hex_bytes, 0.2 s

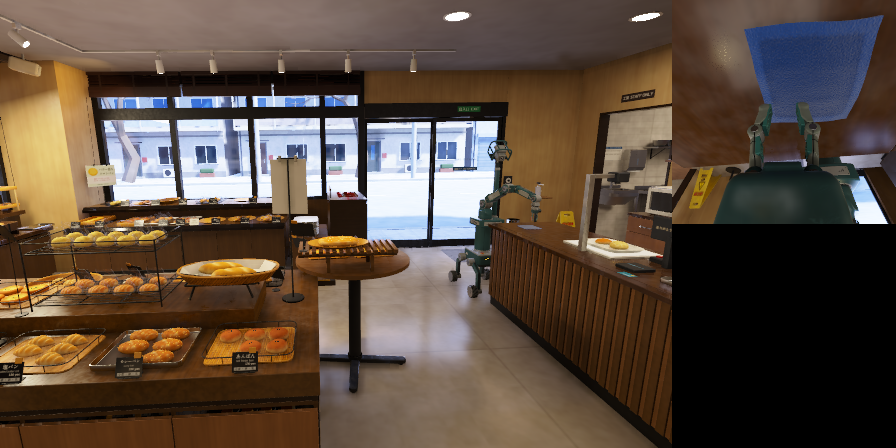R 1882 667 3393, 0 100 0, -100 0 4, 27. Base. Camera 1606, 0 20 98, 100 2 0

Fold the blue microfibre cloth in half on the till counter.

7EA7539B87F781A7B5A5E800800800
